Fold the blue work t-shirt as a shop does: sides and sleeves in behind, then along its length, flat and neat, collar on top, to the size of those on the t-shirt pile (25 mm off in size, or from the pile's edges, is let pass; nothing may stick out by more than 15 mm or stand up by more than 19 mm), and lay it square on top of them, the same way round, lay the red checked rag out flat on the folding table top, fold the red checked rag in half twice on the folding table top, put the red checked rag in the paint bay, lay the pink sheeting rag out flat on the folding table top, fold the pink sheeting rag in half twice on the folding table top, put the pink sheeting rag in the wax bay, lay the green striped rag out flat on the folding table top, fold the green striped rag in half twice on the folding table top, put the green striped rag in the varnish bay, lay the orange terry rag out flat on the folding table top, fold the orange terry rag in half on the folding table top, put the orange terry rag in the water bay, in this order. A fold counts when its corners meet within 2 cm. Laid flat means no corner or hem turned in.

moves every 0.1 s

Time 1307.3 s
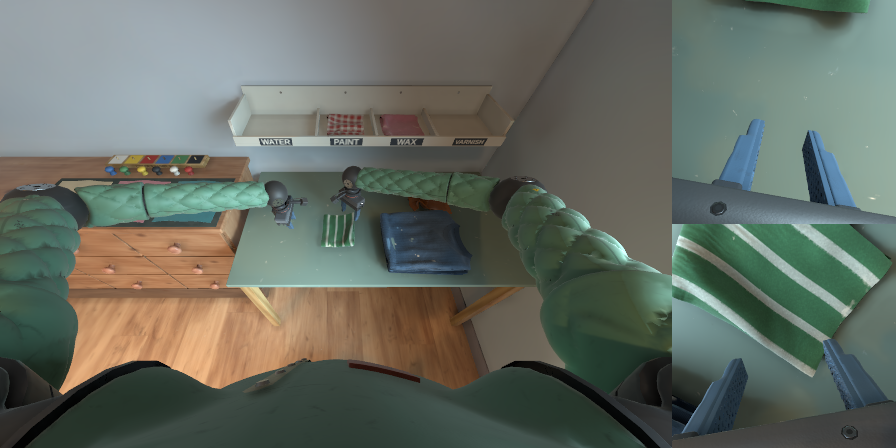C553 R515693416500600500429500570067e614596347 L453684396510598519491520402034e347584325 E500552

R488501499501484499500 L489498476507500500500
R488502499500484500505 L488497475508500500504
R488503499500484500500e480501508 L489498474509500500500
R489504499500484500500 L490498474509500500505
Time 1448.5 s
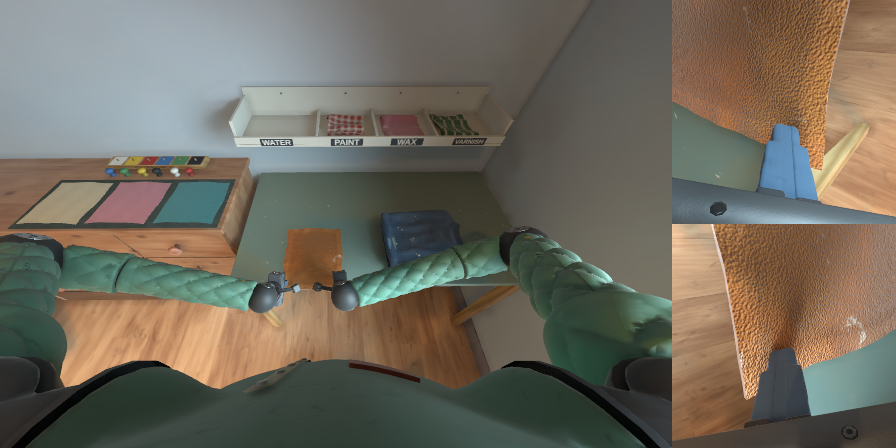C552 R500708343490582557491442581000e625622327 L450708342509582557492558419000e337599306 E500552

R502501496
hold
hold
R501497498501500500500e498498504 L500497499501500500500
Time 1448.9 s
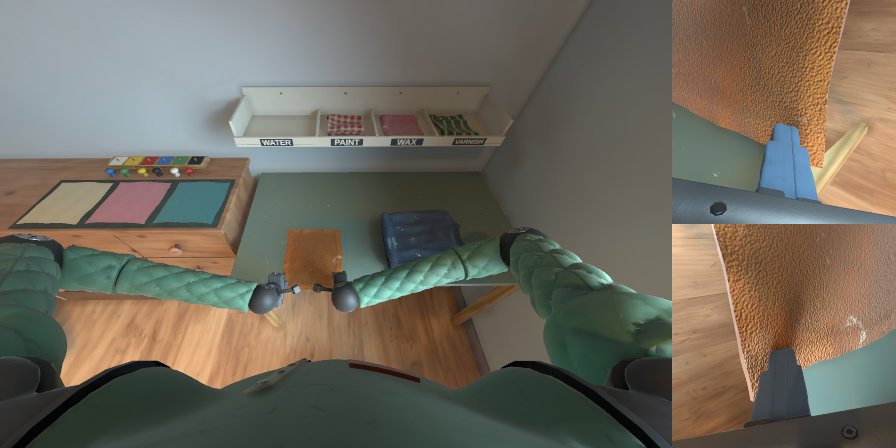C552 R501708342490582557491442581000e625622327 L450708341509582557492558419000e337599306 E500552

R501493498503500500514 L500493499503500500514
R500490497506500500506 L501489497507500500506
R501488494509500500507 L501487494510500500510
R502489489512500500500 L500489490512500500500
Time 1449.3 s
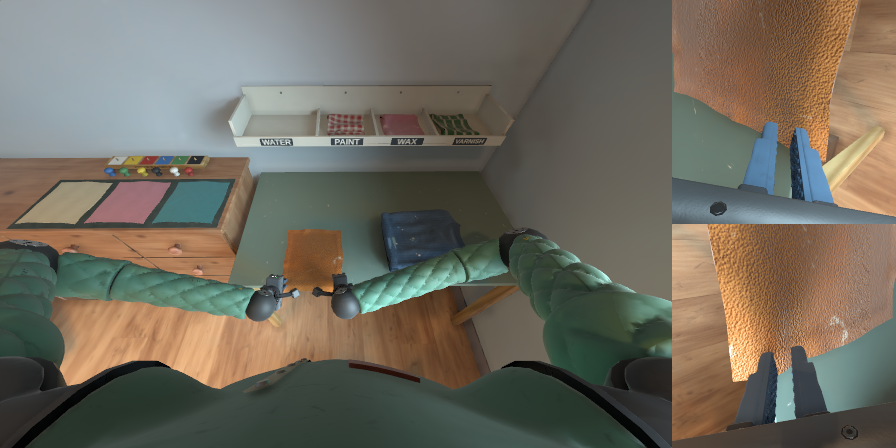C552 R501703340490575565491434575014e625622326 L450704340509575566492567426010e336600302 E500552

R503491486515500500504 L499491486514500501505e500511489
R503493482516500500500 L499492482516500501500e500513489
R503494481516500501511 L500492482516500500507
R503497482516500500500e492515492 L499496482516500500500
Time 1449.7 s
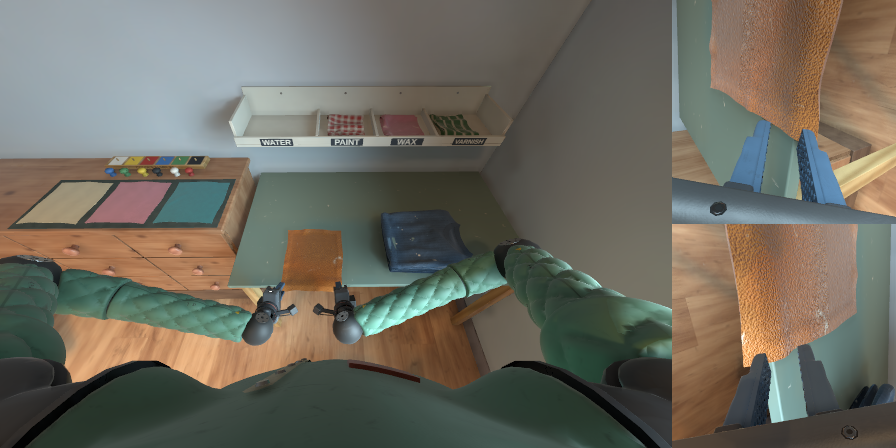C552 R502701333490558581491418557025e623628322 L449701333509558581491582443025e335606297 E500552

R503501484516500500508e490514493 L498501484516500500508
R503510487516500501500e489516491 L498512486516500500500
R504519489515500500503e493523481 L497520489516500500503
R503520493513500500500e498526473 L498519492514500500500
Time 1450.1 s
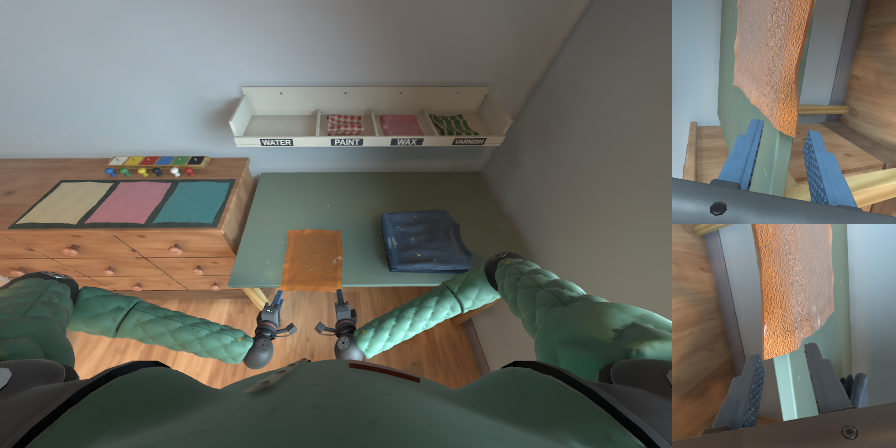C552 R503707328490538592491408537036e620636317 L448707328509537592492593464036e339616292 E500552

R502516497511500500500e500522474 L500514496510500500500
R501511498508500500500e498514483 L500510499507500501500
R500505500505500501500 L500505501505500501500
hold
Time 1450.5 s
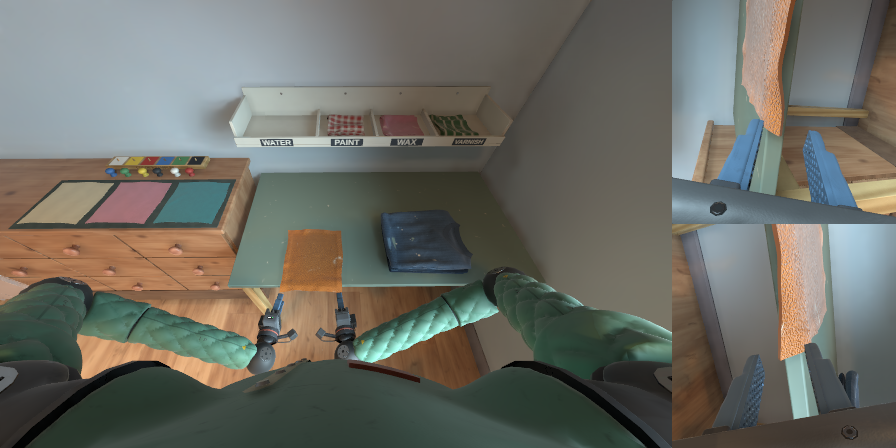C552 R503712329490528595492404527036e619643309 L447711328509528596491596473036e342621292 E500552

hold
L501499499
L501499499
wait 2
R501499500 L501499500
hold
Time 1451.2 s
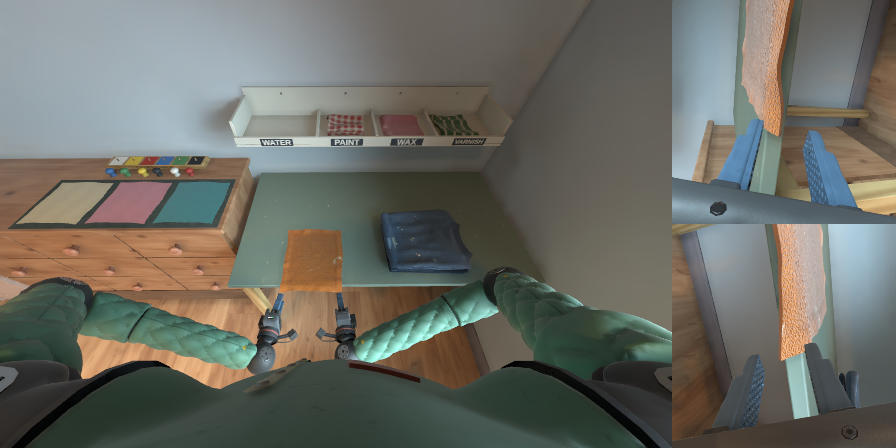C552 R503712329489528595492404527036e619643309 L447711328509528596491596473036e343622292 E500552

L501499500
hold
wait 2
R500499505500500500504 L500499505500500500504
R500499510 L500499511
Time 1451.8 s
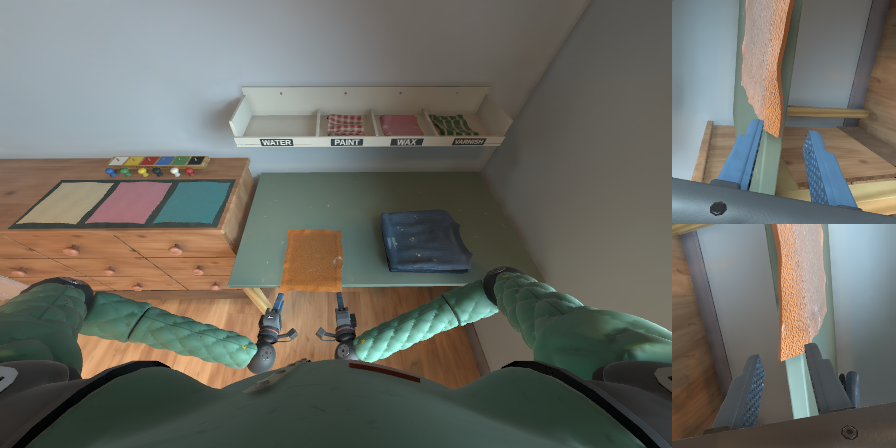C552 R503712330489528595492404527040e619643309 L447711329509528596491596473036e343621292 E500552

R500499512 L501499512
R500499511 L502499511
R499499511 L502500512e503497509
R499499511 L502500512
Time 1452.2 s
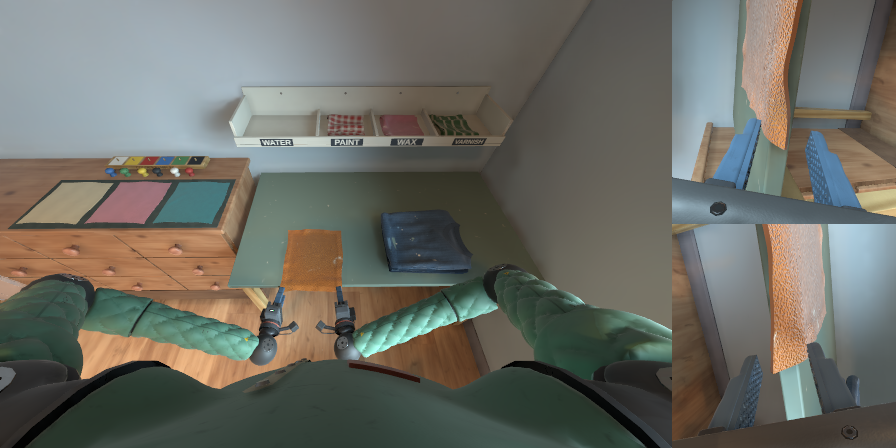C552 R502712335489528595492404527040e619642311 L447712335509528596491596473040e343620294 E500552

R499499512e497495508 L502499512
R500498511500500500492e497495509 L502498511500500500492
R501497506 L501497506
R501497500500500500485 L501497500500500500485
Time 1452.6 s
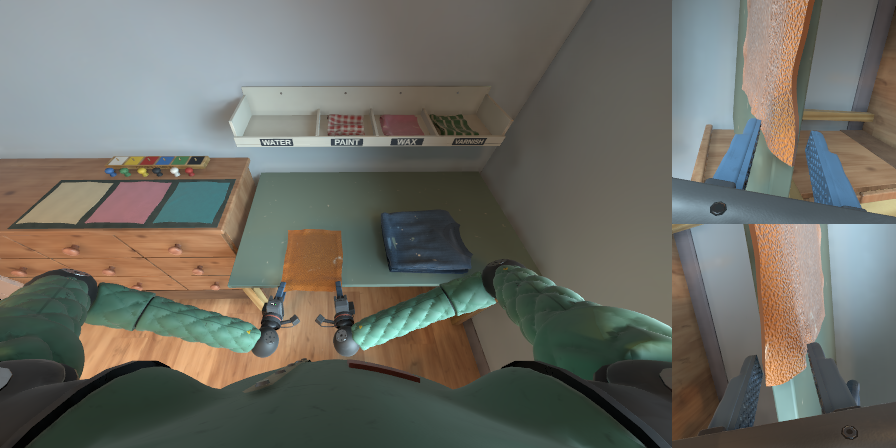C552 R502711339490528595492404528039e618640313 L448711339509528596491596473039e344620296 E500552

R501496498 L501495498
R501496497500500500490 L500494497500500500490
R502496498500500500493 L500494497500500500493
R501496499500500500494 L500495498500500500495
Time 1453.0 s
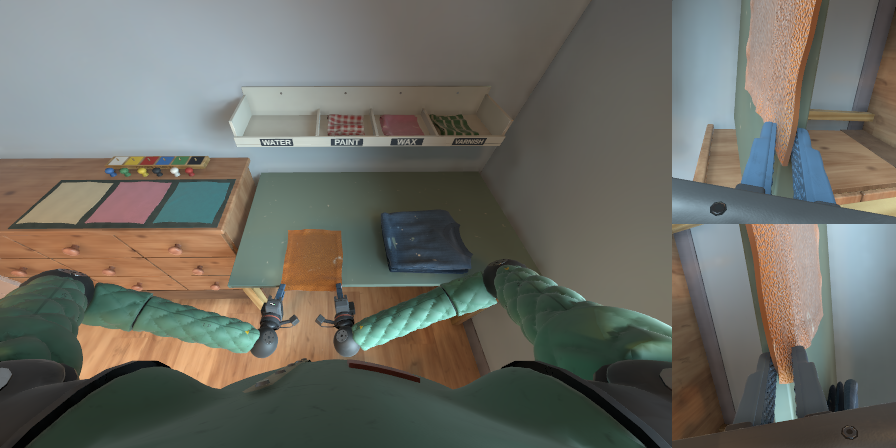C552 R502710339490528595492404528015e619640313 L448710339509528596491596473018e343619295 E500552

R501496499 L500496499500500500493
R501495499500500500491 L500496499500500500489
R501496499500500500493 L501496500
R501497500501500500497 L501497501
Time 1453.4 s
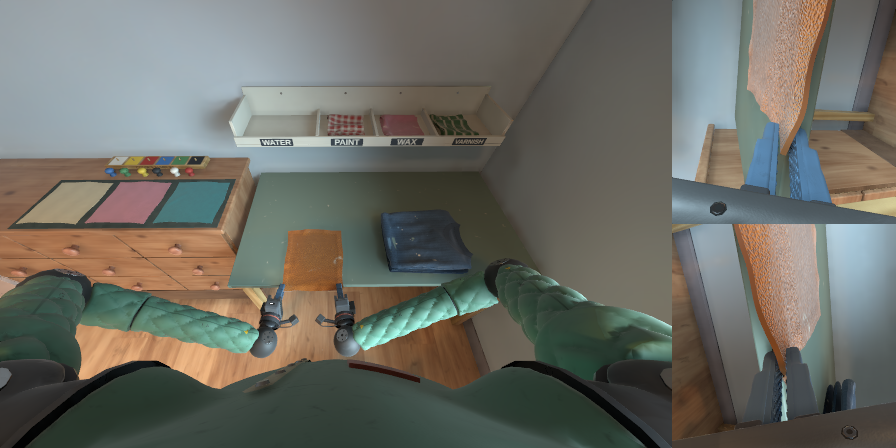C552 R502709339490529595491404528006e619639313 L447708339509528596491596473010e342618295 E500552

hold
R501498499 L500498499
L500498499500500501495
R501499499 L500499499
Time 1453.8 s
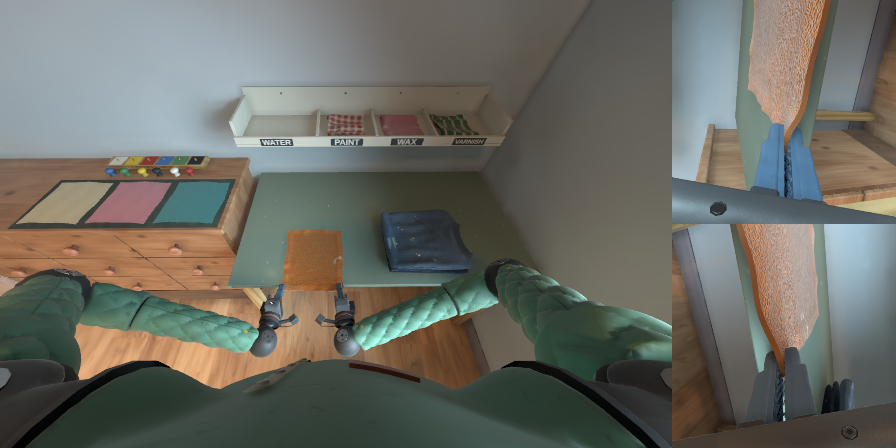C552 R502708339490528595491404527004e620639313 L447708339509528595491596472003e342618295 E500552

R501500499500500500490
hold
hold
R501498500
hold
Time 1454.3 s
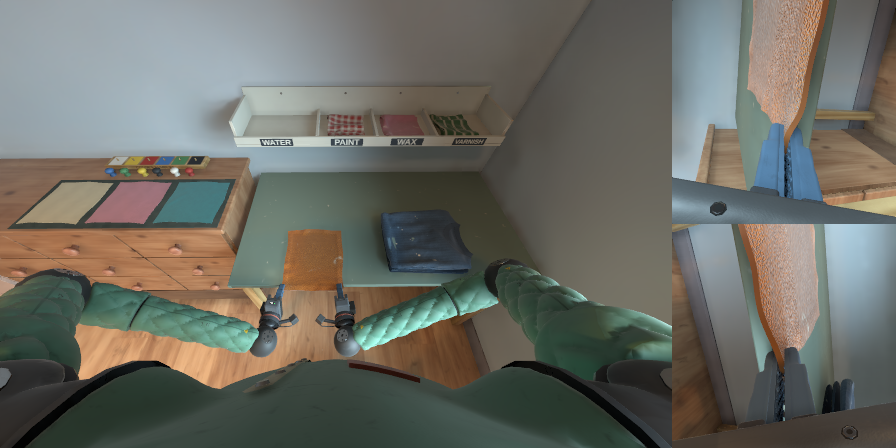C552 R502709339490528595491404527004e620639313 L447708339509528595491596472003e342618295 E500552

hold
L501499500
hold
hold
R501497500496500500500 L501497500497500500500
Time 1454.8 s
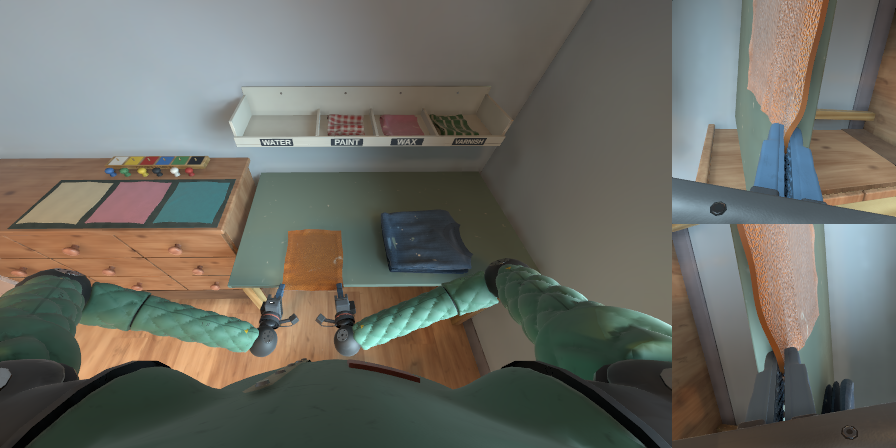C552 R503708339490528595491404527004e620639313 L447708339509528595491596472003e342618295 E500552

R501495501492500500500 L501495501493500500500
R501493503488500500500 L501492502488500500500e492483507
R501490504485500500500e510485510 L501490503485500500500e490477509
R501488505483500500500e510482512 L501488504483500500500e489476508
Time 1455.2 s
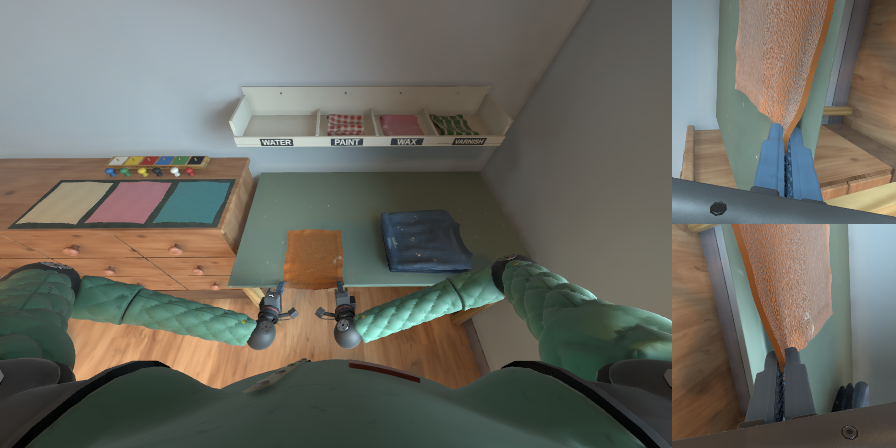C552 R503706341490544589491410543004e623635315 L447706340509543590491590457003e339612297 E500552

R501488505482500500500e510482511 L501488504482500500500e490475508
R501488505483500500500e510482511 L502487504483500500500e491475509
R500488504483500500500e508482511 L501486505483500500500e492475510
R500486506483500500500e507481513 L501486506483500500500e493473512
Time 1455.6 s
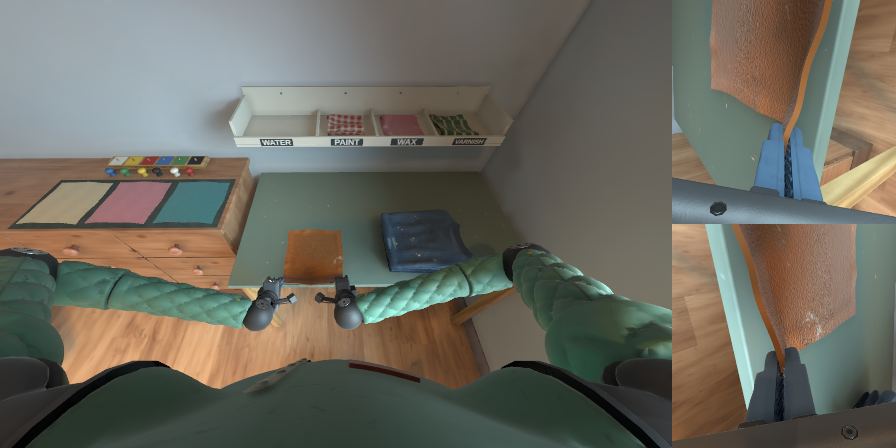C552 R502701343490565575491424565004e628628319 L447701342509565575491576435003e335601300 E500552

R501485506483500500500e507480514 L500486506483500499500e495473513
R500484507483500500500 L500484508483500500500
R500483509483500500500 L500482510483500500500
R500481512482500500500 L500481511482500500500
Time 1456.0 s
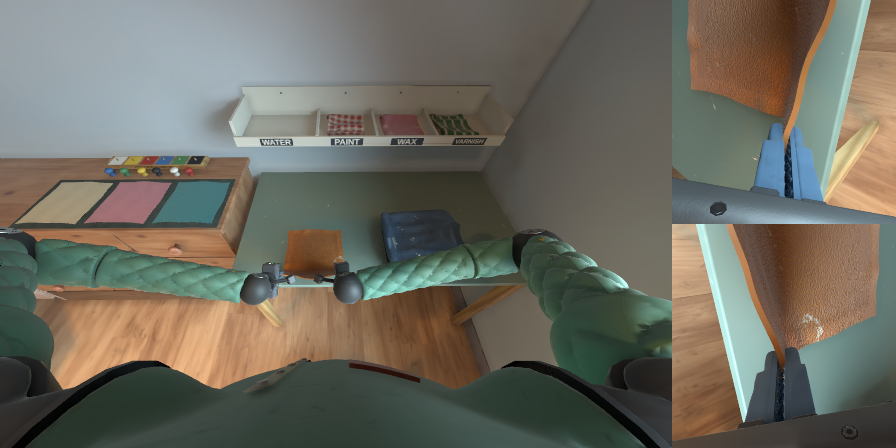C552 R502694346490582556491443582004e631619325 L447694346509582557492557418003e332589305 E500552

R501481513482500500500 L500482512482500500500
R501483515483500500500 L500483514483500500500
R501486516483500500500e499476517 L499484515483500500500
R500486520483500500500 L499484519483500500500
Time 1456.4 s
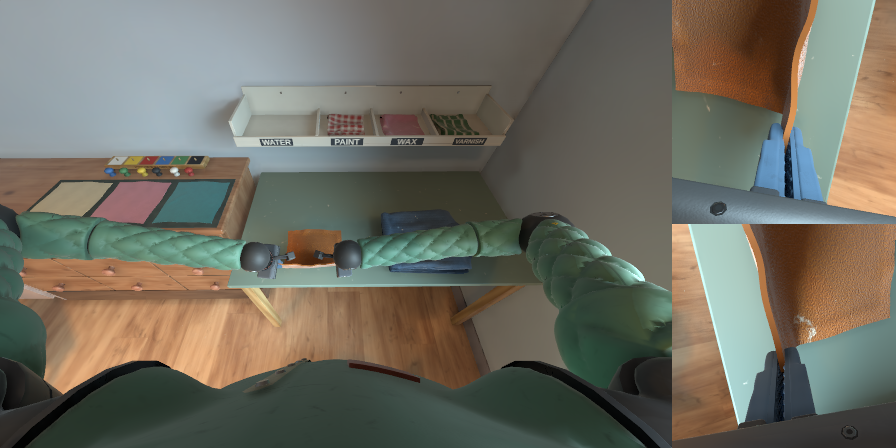C552 R502687353490594533491466594004e632609331 L447687352510594534492534407003e332577311 E500552

R500485524483500500500 L500484524483500500500e513471527
R501488525484500500500 L501488526483500500500
R501491526484500500500 L500491527483500501500
R500496525484500500500 L501496525485500500500
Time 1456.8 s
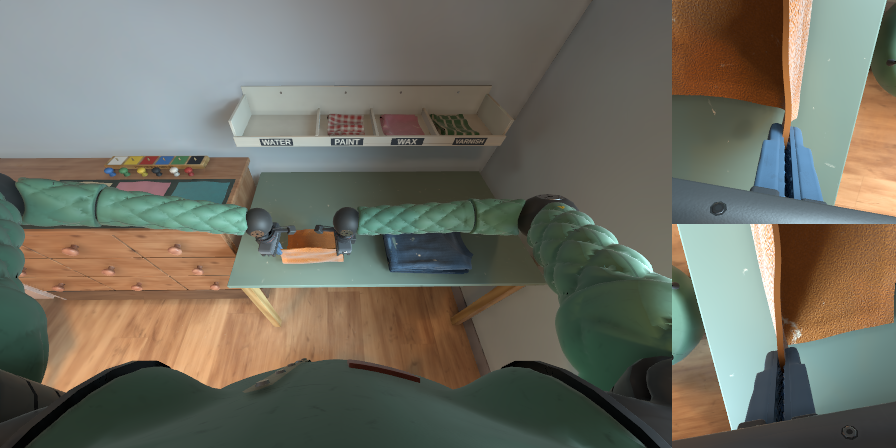C553 R502682364490599509491491599004e630601337 L446682363510599509491510401003e338566321 E500552

R499500524486500500500 L500499525486500500500
R499502525486500500500 L500502525486500500500
R501503525486500500500 L501504525486500500500
R501504524487500500500 L501505523487500500500
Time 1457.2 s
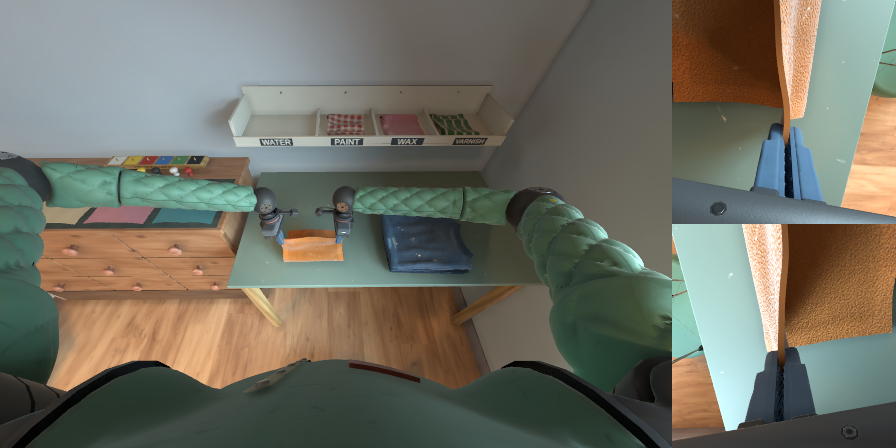C553 R502683376490599487491513599004e624600341 L446684375510599487491488401003e345566329 E500552

R502506521488500500500 L500506521487500500500e525507522
R501508519488500500500 L500509520488500500500e526511521
R501511518489500500500 L500510519489500501500
R499513517490500500500 L500512516489500501500
